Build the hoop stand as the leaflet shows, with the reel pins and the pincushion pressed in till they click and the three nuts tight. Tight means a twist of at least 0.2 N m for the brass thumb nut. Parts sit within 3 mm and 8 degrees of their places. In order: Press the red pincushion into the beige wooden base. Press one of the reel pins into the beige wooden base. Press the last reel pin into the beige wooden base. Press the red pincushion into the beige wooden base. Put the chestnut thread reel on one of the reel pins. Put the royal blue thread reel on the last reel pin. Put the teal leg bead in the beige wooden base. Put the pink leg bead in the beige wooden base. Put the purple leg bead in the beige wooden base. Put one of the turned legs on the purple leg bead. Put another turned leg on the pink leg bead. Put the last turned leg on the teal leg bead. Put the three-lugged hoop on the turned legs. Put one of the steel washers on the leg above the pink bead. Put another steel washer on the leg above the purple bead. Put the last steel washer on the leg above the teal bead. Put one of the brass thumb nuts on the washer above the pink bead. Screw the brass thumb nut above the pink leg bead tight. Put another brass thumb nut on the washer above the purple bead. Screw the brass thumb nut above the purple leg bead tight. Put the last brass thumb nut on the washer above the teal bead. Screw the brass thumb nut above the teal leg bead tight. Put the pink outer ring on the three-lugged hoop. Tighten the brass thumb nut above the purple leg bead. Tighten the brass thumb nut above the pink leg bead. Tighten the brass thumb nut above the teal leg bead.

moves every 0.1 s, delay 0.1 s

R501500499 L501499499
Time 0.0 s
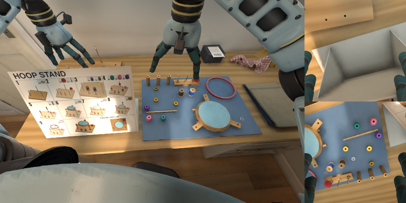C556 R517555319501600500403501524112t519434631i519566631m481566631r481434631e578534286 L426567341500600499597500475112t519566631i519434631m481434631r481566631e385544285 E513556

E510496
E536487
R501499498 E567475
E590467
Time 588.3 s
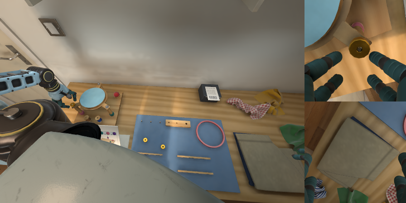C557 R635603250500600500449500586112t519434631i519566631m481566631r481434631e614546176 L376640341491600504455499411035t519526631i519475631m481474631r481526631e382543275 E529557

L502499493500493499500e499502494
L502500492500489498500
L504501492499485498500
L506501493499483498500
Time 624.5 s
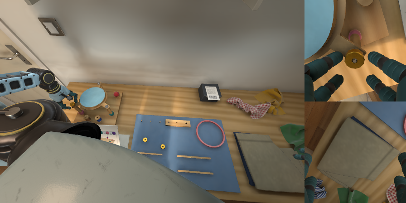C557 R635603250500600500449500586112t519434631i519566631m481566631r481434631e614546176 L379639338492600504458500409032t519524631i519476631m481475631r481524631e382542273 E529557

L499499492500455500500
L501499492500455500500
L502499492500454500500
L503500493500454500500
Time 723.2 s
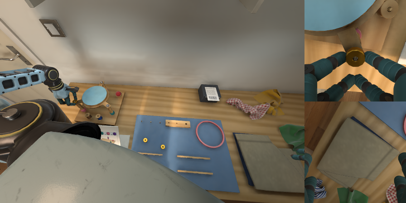C557 R635604250500600500449500586112t519434631i519566631m481566631r481434631e614546176 L379641342491600499502499400019t519518631i519482631m481494631r481505631e383545279 E529557

Lt499485494i501521491m500523487r500477486
Lt499483493i501524488m500526484r500474483
Lt499480491i501529485m500530480r500470479
L500500500500504500500t499478490i501532483m500532477r500467476
L500500500500507500500i501531483
L500500500500507500500i501531483r500468476
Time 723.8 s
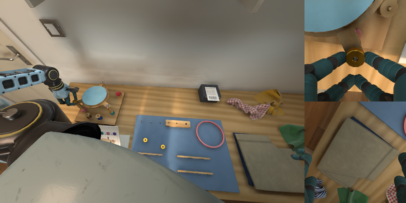C557 R635604250500600500449500586112t519434631i519566631m481566631r481434631e614546176 L379641342490600499499499400018t519517630i519483630m481494631r481504631e383545279 E529557

Li501532483
hold
hold
L500500500500503500500
L500500500500506500500
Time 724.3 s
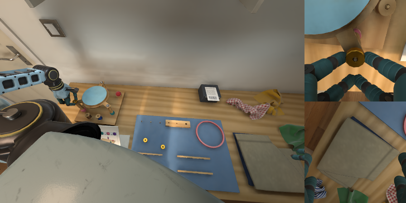C557 R635604250500600500449500586112t519434631i519566631m481566631r481434631e614546176 L379641343490600500495499400018t519517630i519483630m481494631r481504631e383545279 E529557

hold
hold
hold
Lt500484493i501525488m500526484r500475483
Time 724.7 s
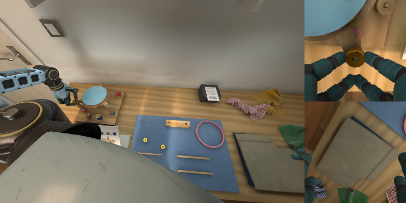C557 R635604250500600500449500586112t519434631i519566631m481566631r481434631e614546176 L379641343490600500491499400019t520518630i519482631m481494631r481505631e383545279 E529557

Lt500494498i500509497m500509496r500491496
Lt500501500i500499500m500499500r500501500
Lt499503500i500497500m500497500r500503500
Lt499505500i500495500m500495500r500505500
Lt499511500i500490500m500483499r500518499
Lt500509500i500492500
Lt500502500i500498500
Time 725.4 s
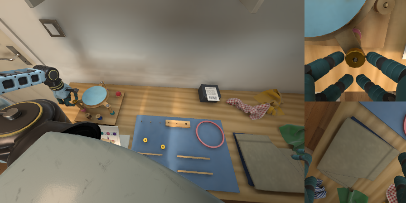C557 R635604250500600500449500586112t519434631i519566631m481566631r481434631e614546176 L379641343490600500490499401032t519524630i519476631m481487631r481512632e383545279 E529557

Lt500497501i500502500r500506500
Lm500498500
hold
Lt500499500
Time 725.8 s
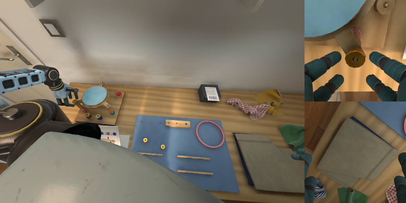C557 R635604250500600500449500586112t519434631i519566631m481566631r481434631e614546176 L379641343490600500490499401035t519526631i519474631m481475631r481524631e383545279 E529557

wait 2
L500497499
L500494499
L500490499
L500487499
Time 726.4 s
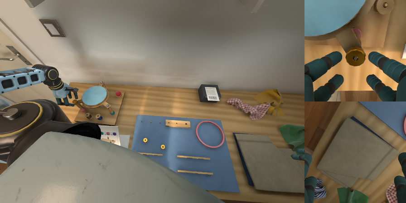C557 R635604250500600500449500586112t519434631i519566631m481566631r481434631e614546176 L379640343490600500490499401034t519525631i519475631m481475631r481524631e383544278 E529557

L504484500500501500500
L510482500
L520483499500502500500e499500493
L531486498500503500500t500501500m500499500r500501500
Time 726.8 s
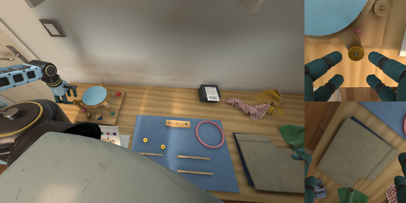C557 R635604250500600500449500586112t519434631i519566631m481566631r481434631e614546176 L382634343490600500489499401034t519525631i519475631m481475631r481524631e382543276 E529557

L543491498500505499500
L551494499500505499500i500499500r500501500
L557498499500506499500
L560499500500506500500m500499500r500501500
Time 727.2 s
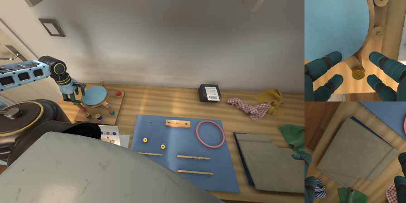C557 R635604250501600500449500586112t519434631i519566631m481566631r481434631e614546176 L397630343490600501483499401035t519526631i519474631m481475631r481525631e382542276 E529557

L560500501500506500500
L559500501500506499500r500501500
L559501499500506499500
L560501497500507499500
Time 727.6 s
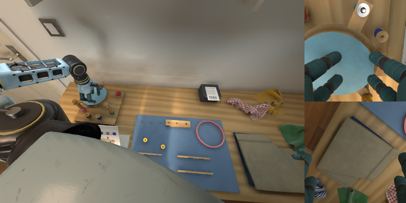C557 R635604250500600500449500586112t519434631i519566631m481566631r481434631e614546176 L419630343490600502476499403036t519526631i519474631m481474631r481526631e384543284 E529557

L559502494500508499500
L558504491500508499500
L557506488500508499500
L557508486500508499500
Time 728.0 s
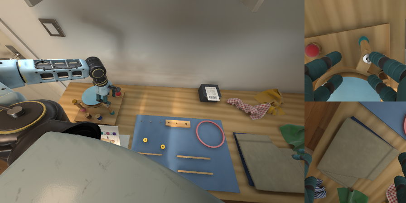C557 R635604250500600500449500586112t519434631i519566631m481566631r481434631e614546176 L440632341491600502467499406036t519526631i519474631m481474631r481526631e389546296 E529557

L556509485500509499500e526509538
L556509483500509500500e531508539
L557508481500509500500e535509539
L558509479500509499500e539512537
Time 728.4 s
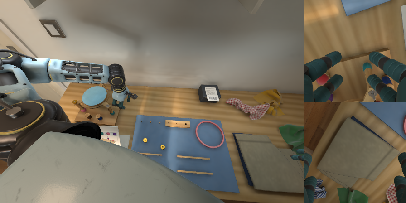C557 R635605250500600500449500586112t519434631i519566631m481566631r481434631e614546176 L461636335491599503457499410036t519526631i519474631m481474631r481526631e398551309 E529557

L557509476500509499500
L555509474500508499500
L549511470500506499500
L543513466500504499500
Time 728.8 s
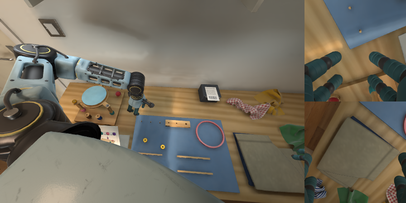C557 R635604250500600500449500586112t519434631i519566631m481566631r481434631e614546176 L481639327491599505448499415036t519526631i519474631m481474631r481526631e413555322 E529557

L536513461500503499500
L532512456
L529512454e540518508
L528513454e541519505
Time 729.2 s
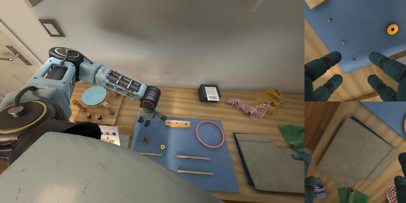C557 R635604250500600500449500586112t519434631i519566631m481566631r481434631e614546175 L495644313491599505445499417036t519526631i519474631m481474631r481526631e428562328 E529557

L527512454e542520502
L526511454e541521498
L523512458e538521495
L519514462e533520493
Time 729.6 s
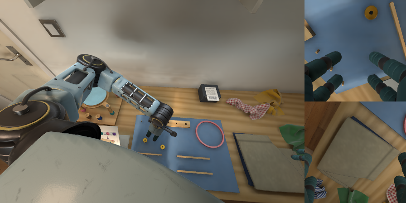C557 R634605250500600500449500586112t519434631i519566631m481566631r481434631e614546176 L504649296491599505445499417036t519526631i519474631m481474631r481526631e443570329 E529557

L514519469
L510522477
L505523486
L501521491
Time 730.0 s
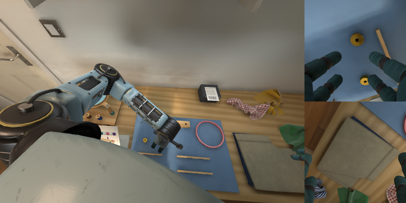C557 R634605250500600500449500586112t519434631i519566631m481566631r481434631e614546176 L510656286491599505445499417036t519526631i519474631m481474631r481526631e454577326 E529557

L498516496
L497511499
hold
hold
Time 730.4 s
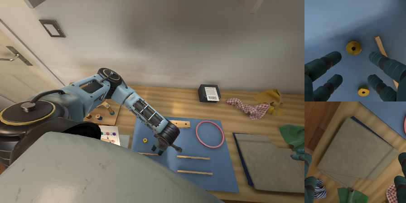C557 R634605250500600500449500586112t519434631i519566631m481566631r481434631e614546176 L510661285491600505445499417036t519526631i519474631m481474631r481526631e456581324 E529557

L499500499
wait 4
L498500501
hold
hold
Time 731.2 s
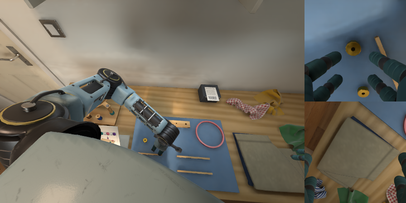C557 R634605250500600500449500586112t519434631i519566631m481566631r481434631e614546176 L510662285492600505445499417036t519526631i519474631m481474631r481526631e455581324 E529557

hold
L498501500
L498504501
L498508502
L499511502i500501500m500501500r500499500
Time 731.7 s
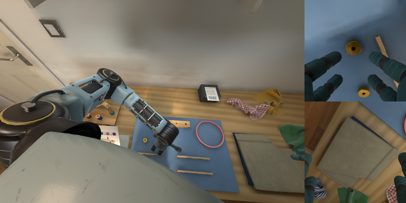C557 R634605250500600500449500586112t519434631i519566631m481566631r481434631e614546176 L509662285492600505445499417036t519526631i519474631m481474631r481526631e455581323 E529557

L499513501
L499515500
L499513499
L499511499
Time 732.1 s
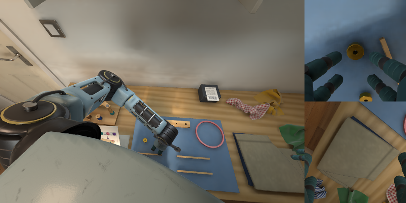C557 R634605250500600500449500586112t519434631i519566631m481566631r481434631e614546176 L509667286492600505445499417035t519526631i519475631m481475631r481526631e455583322 E529557

L499507500
hold
hold
L498501500
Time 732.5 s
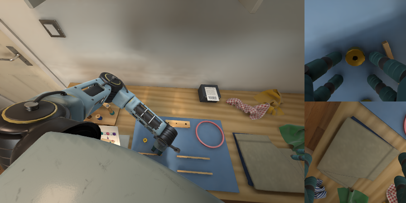C557 R634605250500600500449500586112t519434631i519566631m481566631r481434631e614546176 L510670286492600505445499417035t519526631i519475631m481475631r481525631e455584322 E529557

hold
Lt500499500
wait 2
L499502500t500496499i500505499m500505499r500494499
Lt500494498i500509498m500508498r500491497
Lm500508498r500492498
Lt500495500m500506499r500494499
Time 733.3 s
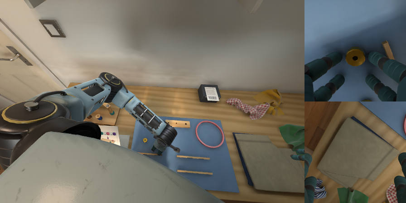C557 R634605250500600500449500586112t519434631i519566631m481566631r481434631e614546176 L510670286492600505445500417031t519523630i519476630m481478630r481521630e455584322 E529557

L498502499t500497500i500508499r500496500
Lt500497500i500508499m500503500r500497500
Lt500497500i500507499m500503500r500497500
Li500507499m500503500
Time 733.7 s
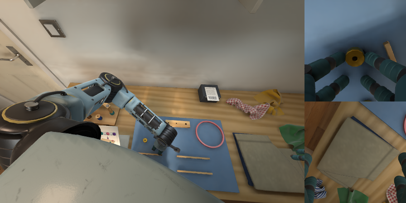C557 R634605250500600500449500586112t519434631i519566631m481566631r481434631e614546176 L510670286492600505445500417023t519519630i519480630m481484629r481515629e455584322 E529557

Lt500496500i500508499r500498500
Lt500496499r500498499
Lt500495499i500508498m500502499r500498499
hold
L498502499
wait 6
L498500499e504498501
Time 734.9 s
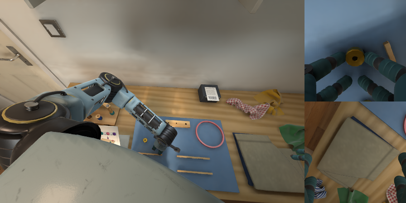C557 R634605250500600500449500586112t519434631i519566631m481566631r481434631e614546176 L510670286492600505445500417021t519518630i519481630m481488628r481511628e455584322 E529557

L498498499
L499494500
L499490500
L499486501
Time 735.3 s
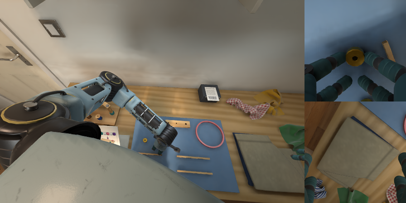C557 R634605250500600500449500586112t519434631i519566631m481566631r481434631e614546176 L510669286492600505445499417021t519518630i519481630m481488628r481511628e456583322 E529557

L498484501
L499484501
L499486501
L499491500
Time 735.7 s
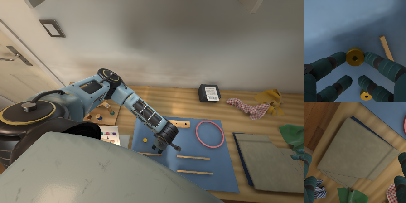C557 R634605250500600500449500586112t519434631i519566631m481566631r481434631e614546176 L510663286492600505445500417021t519518630i519481630m481488628r481511628e455581323 E529557

hold
hold
hold
L499497500
L498493500
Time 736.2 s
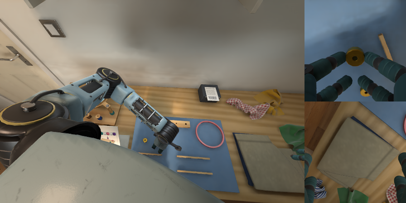C557 R634605250500600500449500586112t519434631i519566631m481566631r481434631e614546176 L510662286492600505445499417021t519518630i519481630m481488628r481511628e455580324 E529557

L498487502
L496482504
L493478509500499500500
L488476515500498500500e483482509
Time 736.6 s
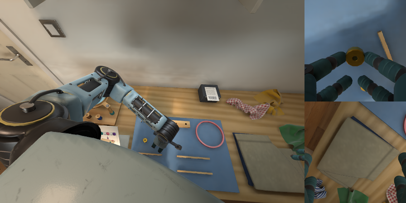C557 R634605250500600500449500586112t519434631i519566631m481566631r481434631e614546176 L509658287492600505445499417021t519518630i519481630m481488628r481511628e453579325 E529557

L482476524500496500500e474478510
L478477532500495500500e466476508
L475480540500495500500e460476505
L473481545500495500500e458475502
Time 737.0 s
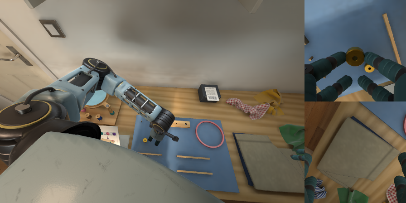C557 R634605250500600500449500586112t519434631i519566631m481566631r481434631e614546176 L504650295492600504448500414021t519518630i519481630m481488628r481511628e444572328 E529557

L471482547500494500500
L469481547500493500500
L467482548500493500500
L466483548500493500500
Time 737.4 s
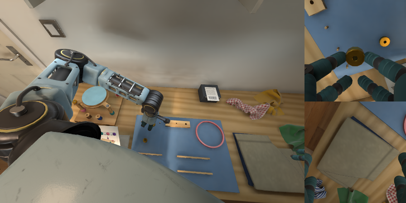C557 R635605250500600500449500586112t519434631i519566631m481566631r481434631e614546175 L494643311492600503454499411021t519518630i519481630m481488628r481511628e428563328 E529557

L463485545500492500500
L461487540500491500500
L457489534500490501500
L455490531501489501500
